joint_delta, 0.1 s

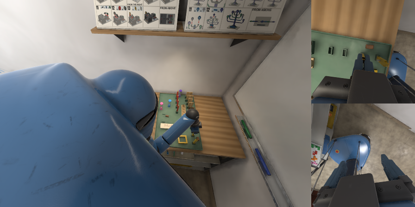R joints -1 -33 141 0 -108 1, 227 -214 846, 0 0 -100, 0 -100 0, 94. L joints 7 2 114 14 -101 -39, 490 210 865, 28 -21 -94, -59 -81 0, 8. Torso joints 666. Base. Head 60 50. Camera 69 67 1588, 32 56 -77, 87 -50 0

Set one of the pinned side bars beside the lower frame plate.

L500500500500500500493 B500500500
